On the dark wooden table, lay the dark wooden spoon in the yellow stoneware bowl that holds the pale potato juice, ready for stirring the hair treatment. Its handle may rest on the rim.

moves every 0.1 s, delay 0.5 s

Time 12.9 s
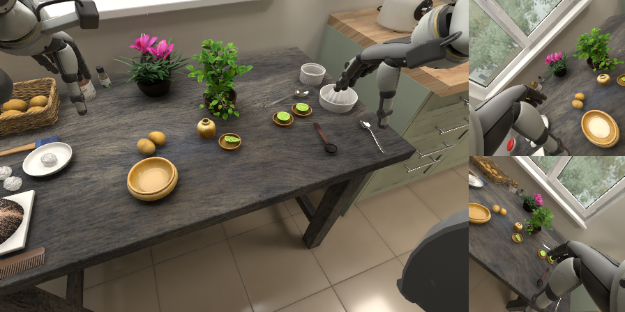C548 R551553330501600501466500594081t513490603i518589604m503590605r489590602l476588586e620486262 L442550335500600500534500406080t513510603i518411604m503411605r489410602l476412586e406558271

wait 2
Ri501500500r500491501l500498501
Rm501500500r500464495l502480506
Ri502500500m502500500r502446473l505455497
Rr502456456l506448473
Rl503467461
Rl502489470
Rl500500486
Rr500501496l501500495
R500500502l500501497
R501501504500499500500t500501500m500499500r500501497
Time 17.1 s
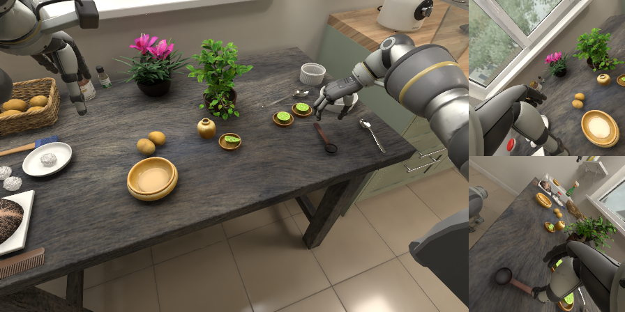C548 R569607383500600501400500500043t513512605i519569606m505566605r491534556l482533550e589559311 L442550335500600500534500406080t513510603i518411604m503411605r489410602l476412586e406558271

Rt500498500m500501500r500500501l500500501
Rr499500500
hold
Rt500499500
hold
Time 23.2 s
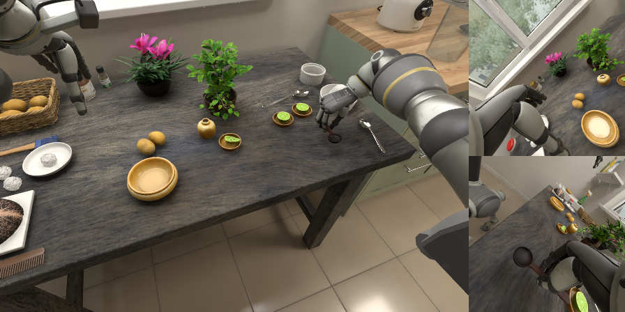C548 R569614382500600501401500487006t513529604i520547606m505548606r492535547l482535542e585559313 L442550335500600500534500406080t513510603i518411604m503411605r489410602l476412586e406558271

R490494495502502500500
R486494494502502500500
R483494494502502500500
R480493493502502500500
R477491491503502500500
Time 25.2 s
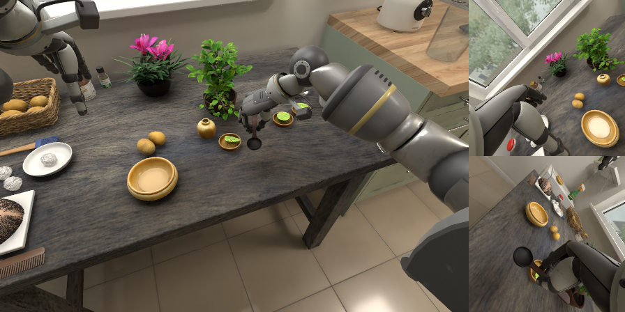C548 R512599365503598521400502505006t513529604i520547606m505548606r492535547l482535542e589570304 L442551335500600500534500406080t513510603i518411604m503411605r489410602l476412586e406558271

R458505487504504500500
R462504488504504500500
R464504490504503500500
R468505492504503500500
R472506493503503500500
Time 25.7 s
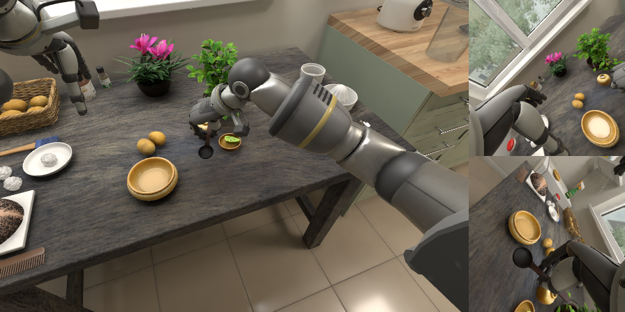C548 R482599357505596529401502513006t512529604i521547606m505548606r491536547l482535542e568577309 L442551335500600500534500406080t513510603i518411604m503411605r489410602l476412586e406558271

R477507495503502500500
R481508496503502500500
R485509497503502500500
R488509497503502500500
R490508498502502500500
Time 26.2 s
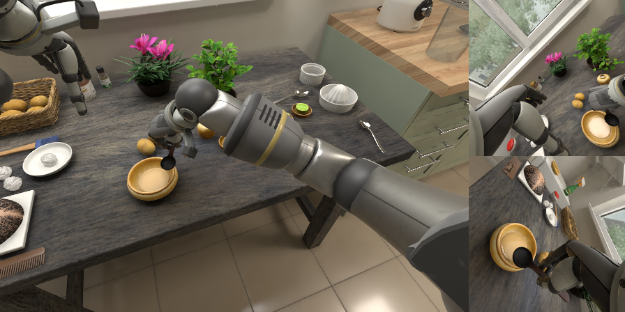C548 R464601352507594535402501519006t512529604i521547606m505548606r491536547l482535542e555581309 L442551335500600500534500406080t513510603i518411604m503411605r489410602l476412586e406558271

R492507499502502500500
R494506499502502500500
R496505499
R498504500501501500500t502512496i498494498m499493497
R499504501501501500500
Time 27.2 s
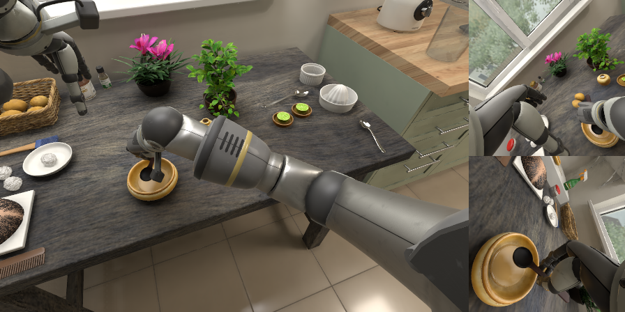C548 R453609351511590541403500526006t513529604i521547606m505548606r491536547l482535542e543585305 L442551335500600500534500406080t513510603i518411604m503411605r489410602l476412586e406558271

R500501500
hold
R501503500
R501504500
R501505500
R500506500
R500507500
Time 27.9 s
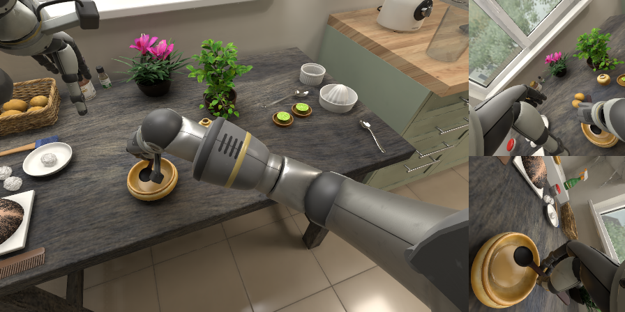C548 R452609351511590541403499526006t513529604i520547606m504548606r491536547l482535542e543585305 L442551335500600500534500406080t513510603i518411604m503411605r489410602l476412586e406558271

R500508500
R499508500
R499507500t500512496i498493497
R500507500
R501507500
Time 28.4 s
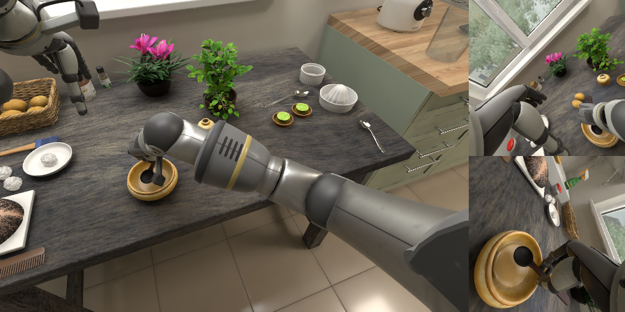C548 R453611351511590541403499526006t513529604i520547606m504547606r491536547l482535542e543585304 L442551335500600500534500406080t513510603i518411604m503411605r489410602l476412586e406558271

R501506500
R500505500
R500503500
R501502499
hold
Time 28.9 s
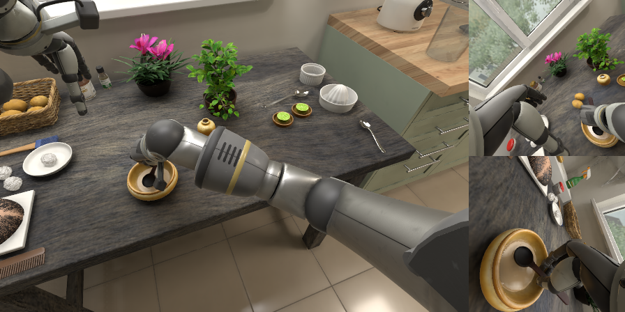C548 R452616351511590541403499526006t513528604i520547606m504547606r491536547l482535542e543587303 L442551335500600500534500406080t513510603i518411604m503411605r489410602l476412586e406558271

hold
hold
Rt501506498i500497499m500497498
Rt501500500i500499500m500499500
Rt500499500i500501500m500501500
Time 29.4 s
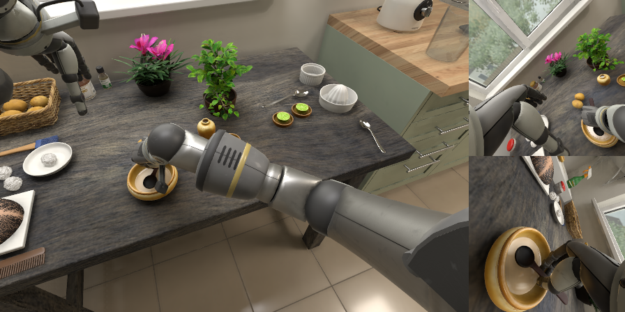C548 R453617351510590542403499526006t512528604i520546605m504547605r491536547l482535542e544587302 L442551335500600500534500406080t513510603i518411604m503411605r489410602l476412586e406558271

hold
Rt500499500i500501500m500501500
Ri500502500m500501500
Rt500495500i500505500m500505500
Rt500494500i500509500m500508500r500500501l500500502
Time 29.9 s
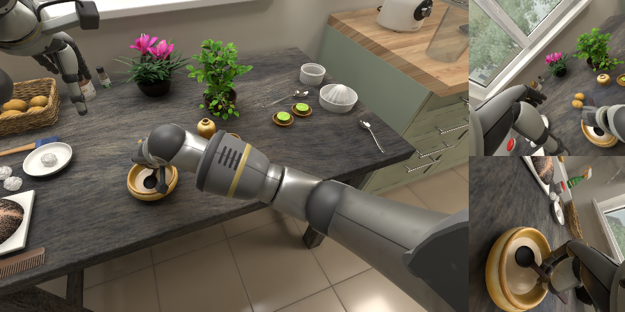C548 R453617351510590541403499526008t512527605i520547606m504548606r491536547l482535542e544587302 L442551335500600500534500406080t513510603i518411604m503411605r489410602l476412586e406558271

Rm501507500r500498505l501498503
Rt500499500r500499504l501498505
Rr500499506l500499503
Rl500500502
Rr500499504l500500501
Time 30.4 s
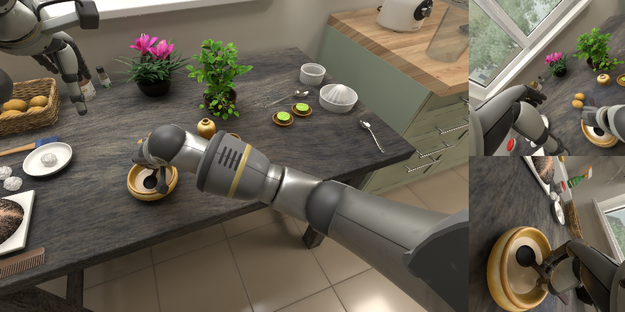C548 R453618351511590541403500526015t512524605i520550605m504551606r491536547l482535542e544587302 L442550335500600500534500406080t513510603i518411604m503411605r489410602l476412586e406558271

Rm500501500r500500502l500500501
Rr500500501l500500501
Rl500500501
Rl501500501
Rl501500501
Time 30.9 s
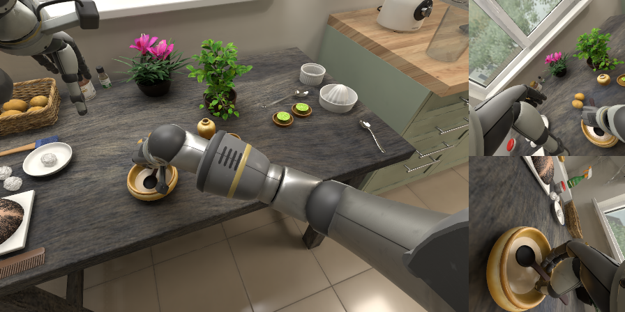C548 R453618351511590541403499526023t512522605i520557606m505557606r491534554l482533547e544587302 L442551335500600500534500406080t513510603i518411604m503411605r489410602l476412586e406558271

R499499500m500501500
R499498500l500500501
R499496500
R499495499
R500493499
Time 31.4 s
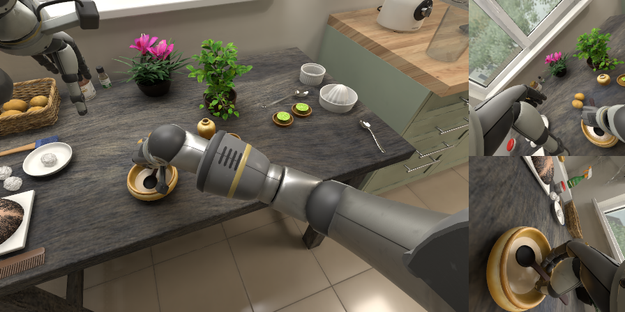C548 R453618351511590541403499526023t512522605i520557606m505557605r491534555l482533549e544587302 L442551335500600500534500406080t513510603i518411604m503411605r489410602l476412586e406558271

R500492499m500499500
R500491498
R501490497
R501488498
R502486499499501500500t500497500i500503500m500503500
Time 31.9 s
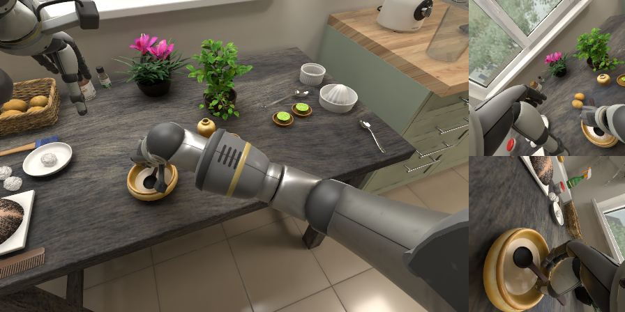C548 R452616350511590541403499526023t512522605i520557606m505558605r491534555l482533550e543587303 L442551335500600500534500406080t513510603i518411604m503411605r489410602l476412586e406558271

R502485499498502501500
R504486499497502501500
R505485499496502501500t501496500i500503500m500504500
R507485499495502501500t501498500i500502500m500502500
R508485499495502501500t500495500i500505500m500505500
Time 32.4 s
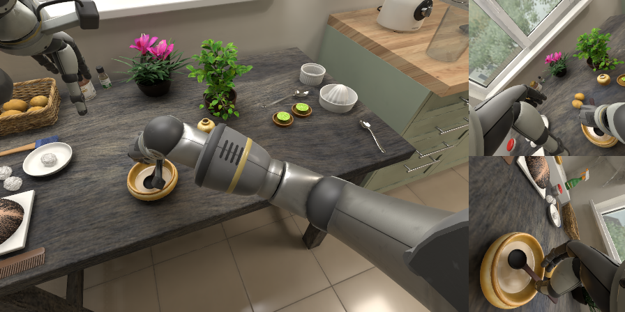C548 R453610349511590541403499526023t512522605i520557606m505557605r491534555l482533550e544586304 L442551335500600500534500406080t513510603i518411604m503411605r489410602l476412586e406558271

R510485499496502502500t500499500i500501500m500501500
R513483499496502502500t500496500i500504500m500504500
R517485499495503501500t500499500i500501500m500501500
R519487500495503501500t500495500i500505500m500504500
R521489500496502502500t500498500i500501500m500501500
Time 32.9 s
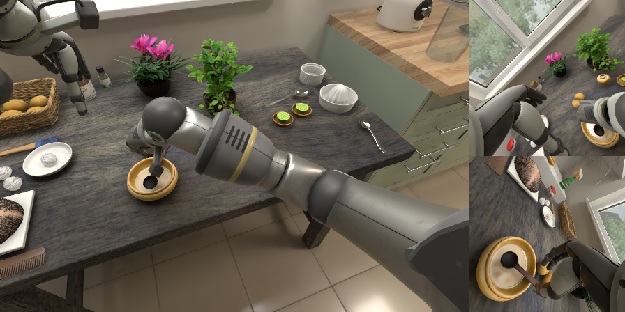C548 R455602348510593534405499530032t513517605i520562606m505562605r491534555l482533550e545584306 L442551335500600500534500406080t513510603i518411604m503411605r489410602l476412586e406558271

R523489500496502502500t500495500i500504500m500504500
R525489499495502501500t500499500i500501500m500502500
R527490499495502501500t500496500i500505500m500505500
R528491500496502501500t500498500i500502500m500502500
R529491501496502501500t500495500i500505500m500504500
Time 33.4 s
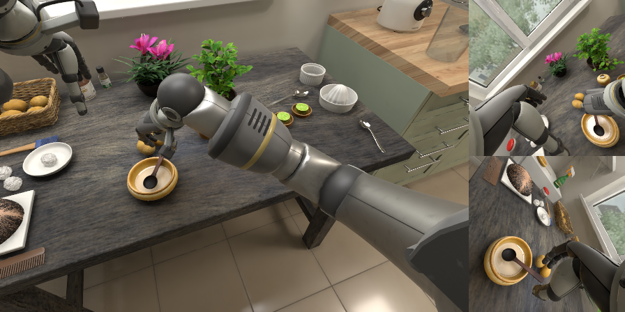C548 R464594348508596526406499534041t512513605i520566606m505566606r491534555l482533550e551583307 L442551335500600500534500406080t513510603i518411604m503411605r489410602l476412586e406558271

R529492501496502501500t500498500i500502500m500502500
R530493501497502501500t500495500i500505500m500505500
R530493502497502501500t500497500i500502500m500503500
R528494502497502501500t500494500i500505500m500505500
R526496501497501501500t500497500i500503500m500503500
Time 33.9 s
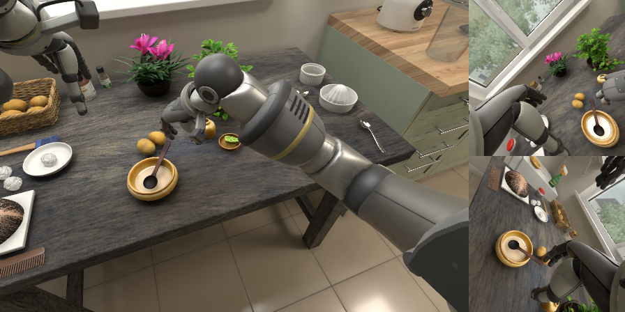C548 R479588347506598518407499538050t512509605i520570606m505571606r491534555l482533550e563581307 L442551335500600500534500406080t513510603i518411604m503411605r489410602l476412586e406558271

R523496501498501501500t500494500i500506500m500506500
R520495501498501500500t500497500i500503500m500503500
R517495501t500494500i500506500m500506500
R512497501499500500500t501493499i500505500m500507500
R507498501t501492499i500507499m500509500
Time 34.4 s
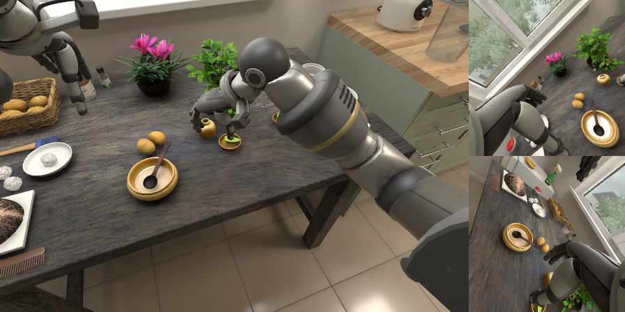C548 R495584347505599512409499541062t512502605i520576606m505576606r491534555l482533550e576579304 L442551335500600500534500406080t513510603i518411604m503411605r489410602l476412586e406558271

R504499501i500505499
Rt500497499
R500500500
hold
hold
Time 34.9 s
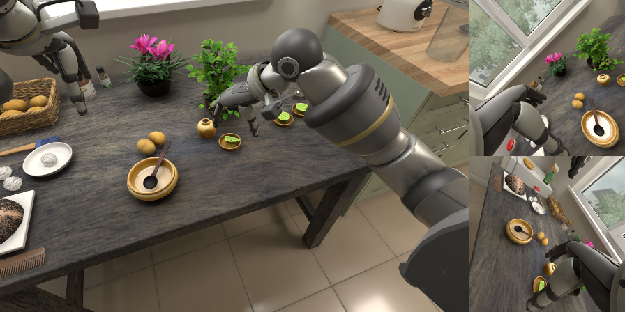C548 R503582348504599509409500542077t512495605i520584606m506584606r491534555l482533550e582578302 L442551335500600500534500406080t513510603i518411604m503411605r489410602l476412586e406558271

hold
hold
hold
hold
hold
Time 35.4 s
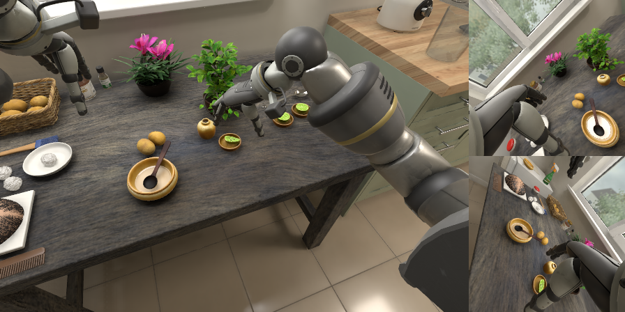C548 R504582348504600509409500542081t513490603i520589604m506590606r491534555l482533550e582577302 L442551335500600500534500406080t513510603i518411604m503411605r489410602l476412586e406558271

hold
hold
hold
hold
hold
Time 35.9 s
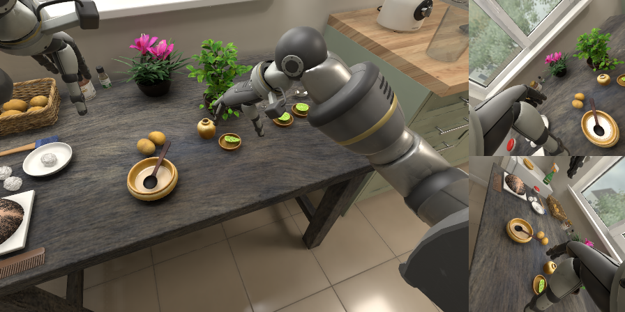C548 R504582348504599509409500542081t513489603i520589604m506590606r491534555l482533550e582577302 L442551335500600500534500406080t513510603i518411604m503411605r489410602l476412586e406558271

hold
hold
hold
hold
hold
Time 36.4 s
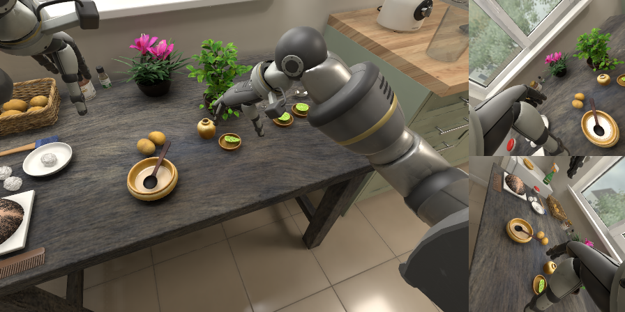C548 R504582348504599509409500542081t513489603i520589604m506590606r491534555l482533550e582577302 L442551335500600500534500406080t513510603i518411604m503411605r489410602l476412586e406558271

hold
hold
hold
hold
hold
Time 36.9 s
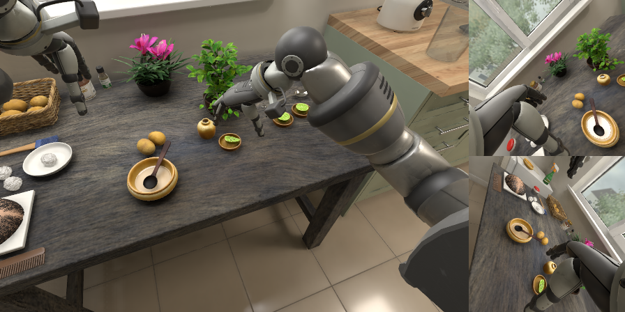C548 R504582348504599509409500542081t513489603i520589604m506590606r491534555l482533550e582577302 L442551335500600500534500406080t513510603i518411604m503411605r489410602l476412586e406558271

done
